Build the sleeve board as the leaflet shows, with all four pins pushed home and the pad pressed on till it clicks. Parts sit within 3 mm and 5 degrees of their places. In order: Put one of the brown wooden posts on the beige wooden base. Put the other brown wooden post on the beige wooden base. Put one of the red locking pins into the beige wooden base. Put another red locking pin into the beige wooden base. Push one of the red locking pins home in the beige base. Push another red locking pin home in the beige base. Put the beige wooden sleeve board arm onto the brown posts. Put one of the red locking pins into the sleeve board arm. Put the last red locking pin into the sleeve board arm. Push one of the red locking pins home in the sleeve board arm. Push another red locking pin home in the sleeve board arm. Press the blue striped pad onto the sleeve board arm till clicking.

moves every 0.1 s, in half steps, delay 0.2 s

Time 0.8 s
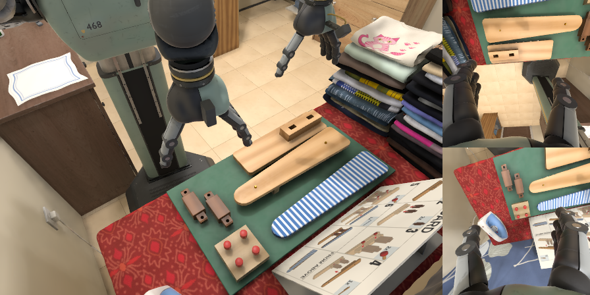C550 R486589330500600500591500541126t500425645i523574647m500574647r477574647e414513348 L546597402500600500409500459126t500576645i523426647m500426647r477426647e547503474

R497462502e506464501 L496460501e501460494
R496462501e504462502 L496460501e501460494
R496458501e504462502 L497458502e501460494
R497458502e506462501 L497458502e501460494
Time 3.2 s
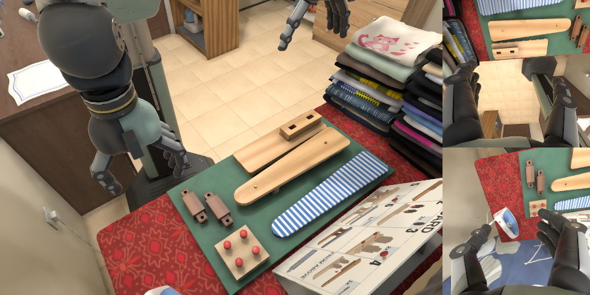C550 R459593314500600500587500549076t500448645i523541646m500541646r477541646e390501333 L546581402500600500409500459126t500576645i523426647m500426647r477426647e547486474

R440536468t500510500i500488500m500488500r500488500
R440538468500496500500t500510500i500488500m500488500r500488500
R443538468500494500500t500510500i500488500m500488500r500488500
R450534471500494500500t500511500i500488500m500488500r500488500
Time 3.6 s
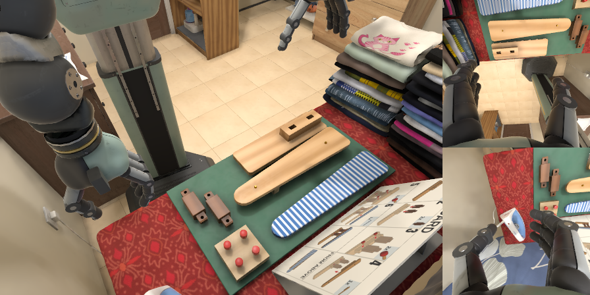C550 R447601307501600500585499552052t500459645i523528647m500528647r477528647e380505330 L546581402500600500409500459126t500576645i523426647m500426647r477426647e547486474

R456528477t500512500i500488500m500488500r500488500
R466520482500498500500t500512500i500495500m500495500r500495500e483506497
R475514488t500512500i500495500m500495500r500495500
R487506494t500512500i500496500m500496500r500496500
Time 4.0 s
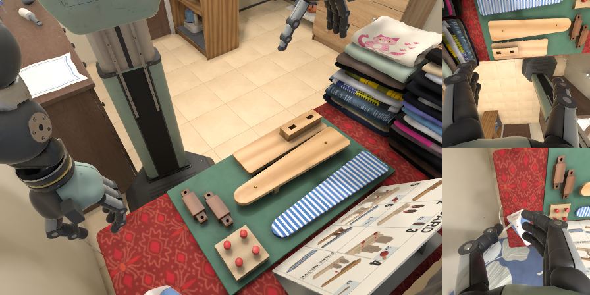C550 R438608301501600500584499555027t500471645i523515647m500515647r477515647e374508328 L546581402500600500409500459126t500576645i523426647m500426647r477426647e547486474

Rt500512500
Rt500503499i500497499m500497499r500497499
Rt500509496i500494498m500494498r500494498
Rt500502500i500499500m500499500r500499500
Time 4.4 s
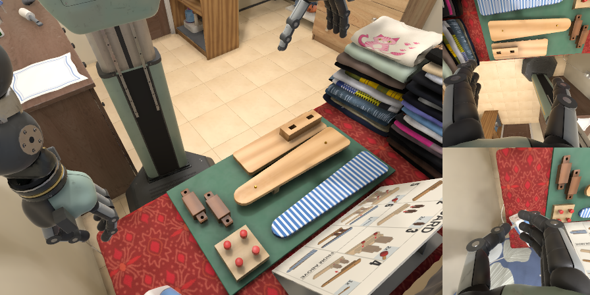C550 R437609300500600500584499555011t500483645i523511647m500511647r477511647e373508328 L546581402500600500409500459126t500576645i523426647m500426647r477426647e547486474

Rt500501500
R497496502t500507498i500498499m500498499r500498499
R495496503t500500501i500502501m500502501r500502501
Rt500501500i500501500m500501500r500501500
